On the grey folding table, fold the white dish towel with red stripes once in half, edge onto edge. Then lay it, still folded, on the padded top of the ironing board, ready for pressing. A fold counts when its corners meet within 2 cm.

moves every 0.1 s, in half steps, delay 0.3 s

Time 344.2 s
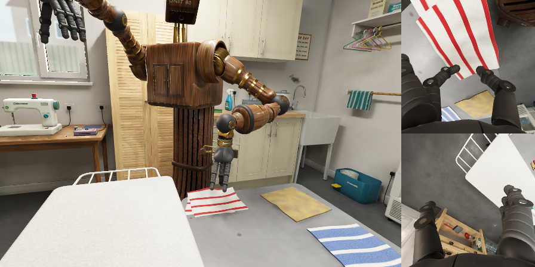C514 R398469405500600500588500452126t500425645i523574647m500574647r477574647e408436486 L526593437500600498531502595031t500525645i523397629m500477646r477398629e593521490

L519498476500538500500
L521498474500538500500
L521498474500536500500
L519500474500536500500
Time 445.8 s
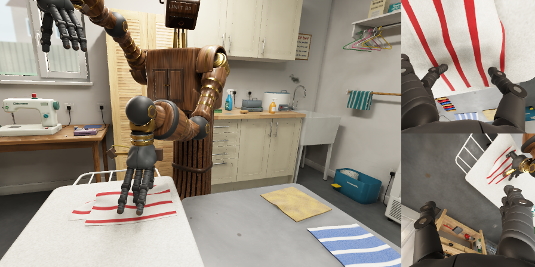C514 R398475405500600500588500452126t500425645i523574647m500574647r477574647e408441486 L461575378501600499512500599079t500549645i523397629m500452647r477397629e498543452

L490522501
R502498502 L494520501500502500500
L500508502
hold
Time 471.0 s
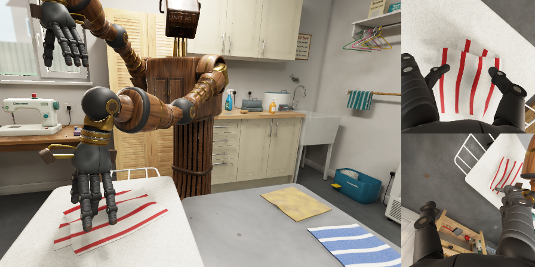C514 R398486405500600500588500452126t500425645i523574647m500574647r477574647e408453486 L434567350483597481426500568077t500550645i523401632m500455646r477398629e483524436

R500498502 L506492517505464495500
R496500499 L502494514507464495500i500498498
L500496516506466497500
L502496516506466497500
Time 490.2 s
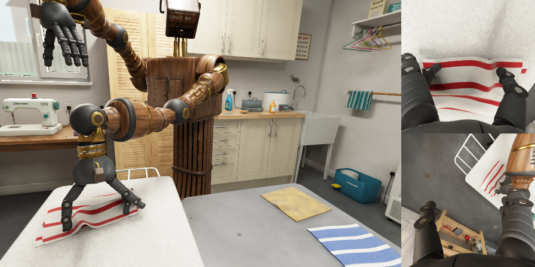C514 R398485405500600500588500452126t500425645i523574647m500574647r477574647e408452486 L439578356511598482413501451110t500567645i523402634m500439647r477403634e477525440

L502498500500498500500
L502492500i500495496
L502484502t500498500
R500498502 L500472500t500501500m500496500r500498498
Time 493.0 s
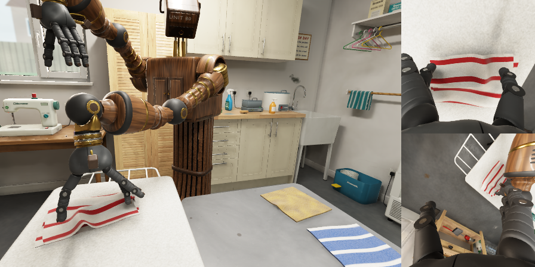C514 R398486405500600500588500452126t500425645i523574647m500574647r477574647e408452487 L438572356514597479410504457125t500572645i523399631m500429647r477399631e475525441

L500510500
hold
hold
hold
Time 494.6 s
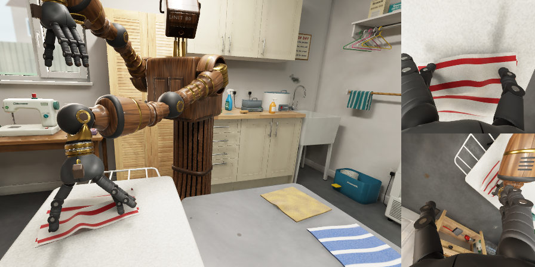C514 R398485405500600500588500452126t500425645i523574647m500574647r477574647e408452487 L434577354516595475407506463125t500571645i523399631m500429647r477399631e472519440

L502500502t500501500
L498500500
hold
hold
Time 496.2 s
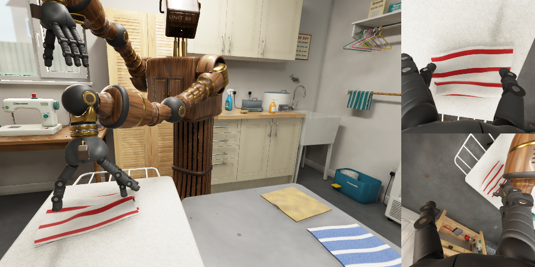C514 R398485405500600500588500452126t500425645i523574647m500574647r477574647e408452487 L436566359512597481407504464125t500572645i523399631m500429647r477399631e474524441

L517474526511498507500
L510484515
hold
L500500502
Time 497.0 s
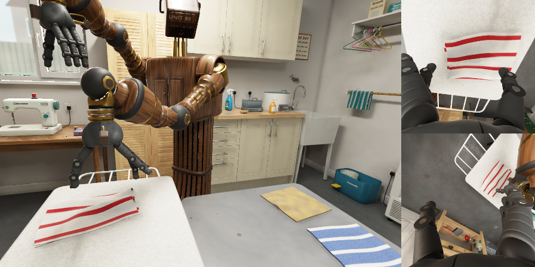C514 R397486405500600500587500452126t500425645i523574647m500574647r477574647e408451487 L441558368504599491407500463125t500572645i523399631m500429647r477399631e478531442

hold
L498500502
L484510512499498504500
L471522523499496506500
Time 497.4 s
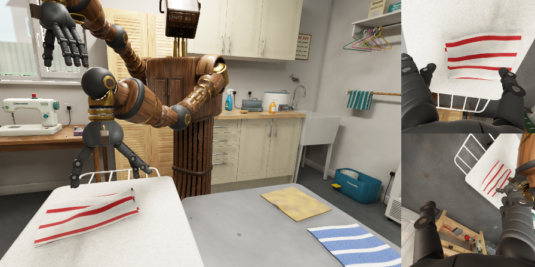C514 R398486405500600500588500452126t500425645i523574647m500574647r477574647e408453486 L441558367504599491407500463125t500572645i523399631m500429647r477399631e478531442

L462532529499496508500
L460534529499494508500
L467542524499496506500
L478548517499498504500
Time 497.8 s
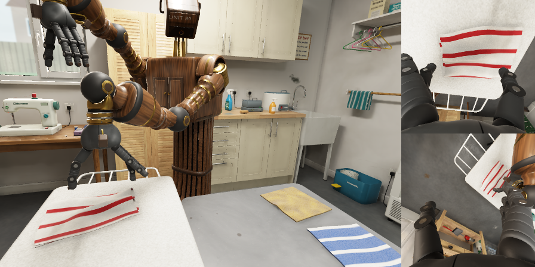C514 R398485405500600500588500452126t500425645i523574647m500574647r477574647e408452486 L437561370501600490408498461125t500572645i523399631m500429647r477399631e477533444

L487546510
L496536503
L500520502
hold
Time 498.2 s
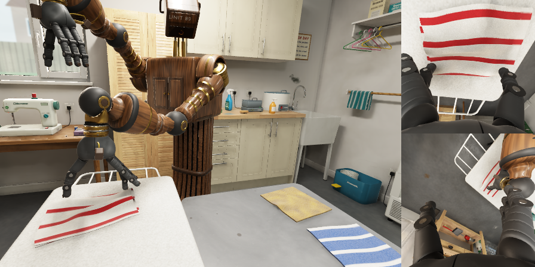C514 R398485405500600500588500452126t500425645i523574647m500574647r477574647e408452487 L430571375498599490409494458125t500572645i523399631m500429647r477399631e475538450

hold
hold
L500500500
L500502500498500502500
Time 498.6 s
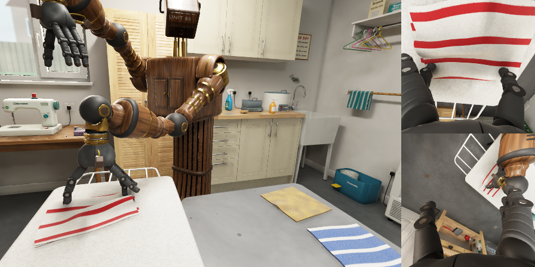C514 R398485405500600500588500452126t500425645i523574647m500574647r477574647e408452487 L430575375498599490409494458125t500572645i523399631m500429647r477399631e475540451

L502504500498498502500
hold
L500502500
L497502506
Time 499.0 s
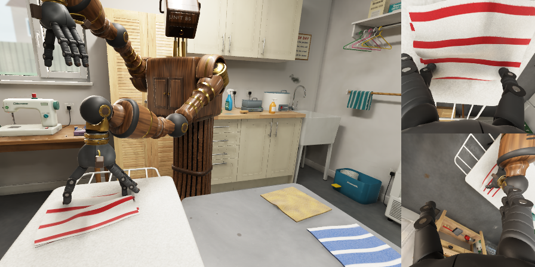C514 R398486405500600500588500452126t500425645i523574647m500574647r477574647e408452487 L430575375497599489409493458125t500572645i523399631m500429647r477399631e476541451

L494504513
L494504517
L492504517
L492504517
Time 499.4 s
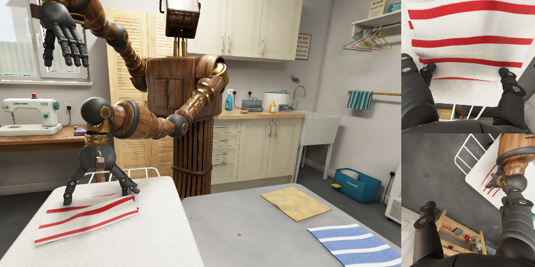C514 R398486405500600500588500452126t500425645i523574647m500574647r477574647e408452487 L429576376497599489410493458125t500572645i523399631m500429647r477399631e476541452

L494504517m500501500
L497504512
hold
hold
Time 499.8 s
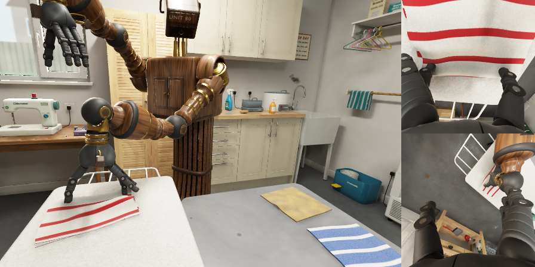C514 R398485405500600500588500452126t500425645i523574647m500574647r477574647e408452487 L428577379497599489410493458125t500572645i523399631m500429646r477399631e474543454

hold
R502498502
Lm500501501
hold
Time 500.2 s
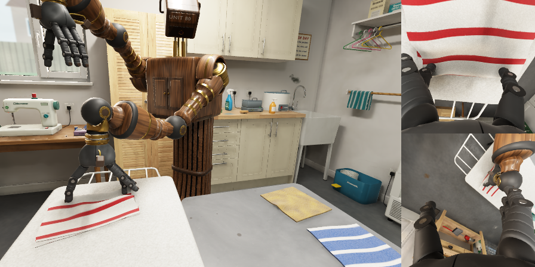C514 R398486405500600500588500452126t500425645i523574647m500574647r477574647e408452487 L428577380498599489410493458125t500572645i523399631m500429646r477399631e474544455

Lm500500501
L498502502
L498488502
L500474500t500501500
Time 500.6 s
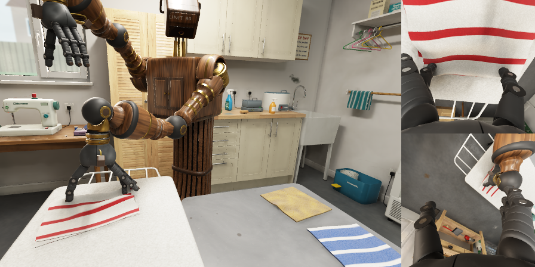C514 R398485405500600500588500452126t500425645i523574647m500574647r477574647e408452487 L428577380498599489410493458124t500572645i523399631m500430647r477399631e474544455

L505462495
L509458489498500500500m500500499
L512462481497502496500
L515470474495502493500m500499499
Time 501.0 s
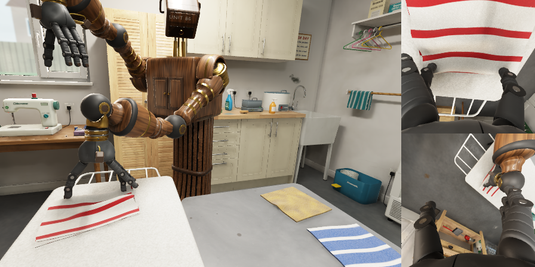C514 R398486405500600500588500452126t500425645i523574647m500574647r477574647e408452487 L427573380497599489410493458124t500572645i523399631m500430647r477399631e474543455

R500500500 L514474472495502493500
L513478475495500493500
L508486487
L502494496
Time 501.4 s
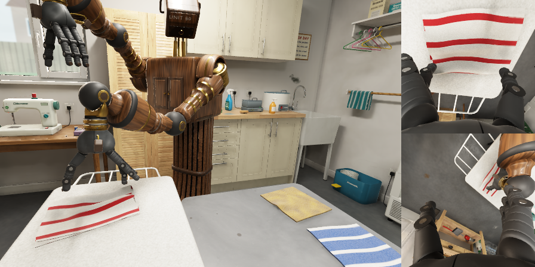C514 R398485405500600500588500452126t500425645i523574647m500574647r477574647e408452487 L430566375500599486409494459125t500573645i523399631m500430647r477399631e473539451

hold
hold
L511476507490502501500t500503500m500496500
L522450515480504501500
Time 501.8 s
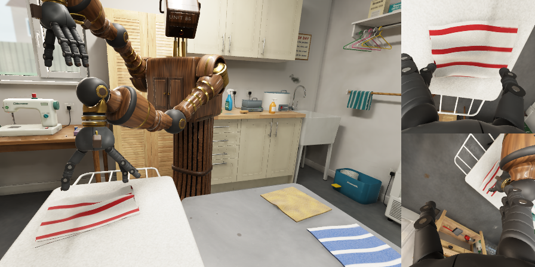C514 R398486405500600500588500452126t500425645i523574647m500574647r477574647e408452487 L432563373503599484409496459125t500573645i523399631m500430646r477399631e473536449

L528434520473506503500
L531426522469506504500
L534426520469506504500
L532432518471504502500
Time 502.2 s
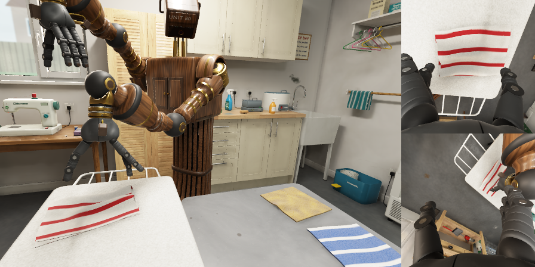C514 R398486405500600500588500452126t500425645i523574647m500574647r477574647e408452486 L434556374501597475408491462126t500575645i523399631m500426646r477399631e474540452

L525446511478504501500
L517462506484502500500
L509480505490500501500
L503492504496500499500
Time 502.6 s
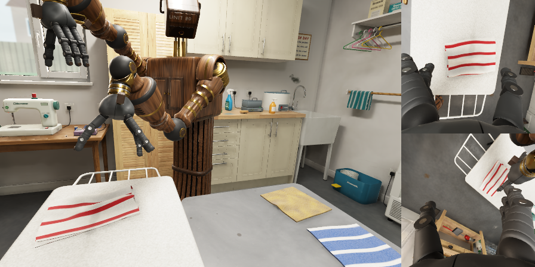C514 R398485405500600500588500452126t500425645i523574647m500574647r477574647e408453486 L441541378497588453407480469126t500576645i523399631m500426646r477399631e473547460

hold
R498498502
L498500500
hold
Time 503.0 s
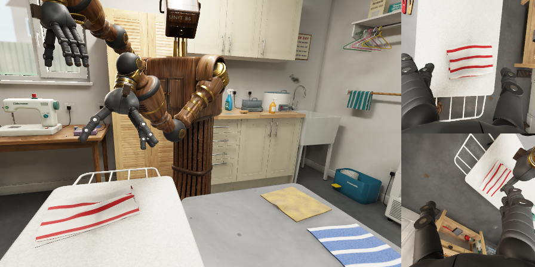C514 R398485405500600500588500452126t500425645i523574647m500574647r477574647e408453486 L443537379496585448407479471126t500576645i523399631m500426646r477399631e473549462

hold
hold
hold
R500500500
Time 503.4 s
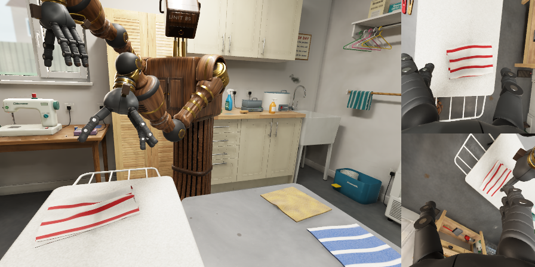C514 R398485405500600500588500452126t500425645i523574647m500574647r477574647e408452486 L443537379497586448407479471126t500576645i523399631m500426646r477399631e473549462

hold
hold
hold
L502498502
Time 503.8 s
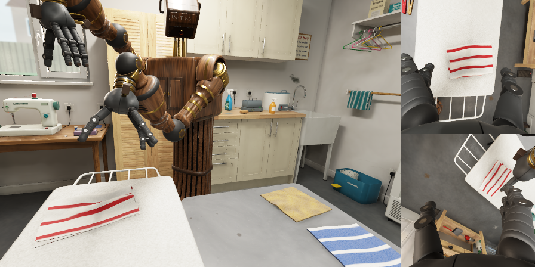C514 R398486405500600500588500452126t500425645i523574647m500574647r477574647e408452487 L443537379497586448407479471126t500576645i523399631m500426646r477399631e473549462

R502498502
R498500500
hold
hold
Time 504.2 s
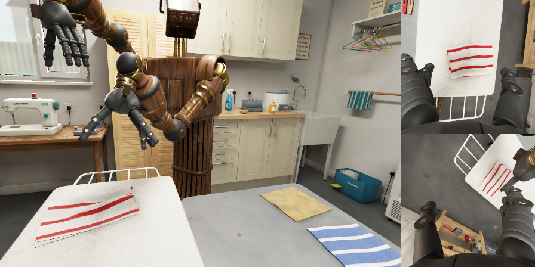C514 R398485405500600500588500452126t500425645i523574647m500574647r477574647e408452487 L443537379497585448407479471126t500576645i523399631m500426646r477399631e473549462

hold
hold
hold
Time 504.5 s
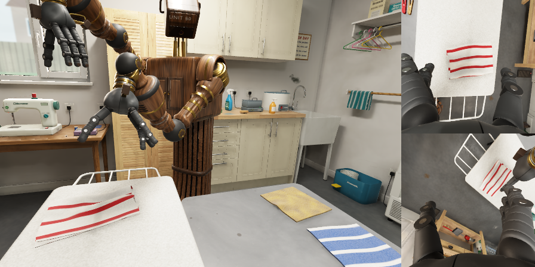C514 R398486405500600500588500452126t500425645i523574647m500574647r477574647e408452486 L443537379497586448407479471126t500576645i523399631m500426646r477399631e473549462

hold
hold
hold
hold
hold
hold
hold
hold
hold
hold
hold
hold
hold
R504498502 L504498502
hold
hold
hold
hold
hold
R502498500
hold
R500500502
hold
hold
hold
hold
hold
hold
hold
hold
hold
hold
hold
hold
hold
hold
hold
R502498502 L500498502
hold
hold
hold
hold
hold
hold
hold
L500498500
hold
hold
hold
hold
hold
hold
hold
hold
hold
hold
hold
hold
hold
hold
hold
hold
hold
hold
hold
R502498502
L502498502
L502500500
hold
hold
hold
hold
hold
hold
L498500500
hold
hold
hold
hold
hold
hold
hold
hold
hold
hold
hold
hold
hold
hold
hold
hold
hold
L502498502
L498500502
L496500499
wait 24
R504498502 L504498502
done
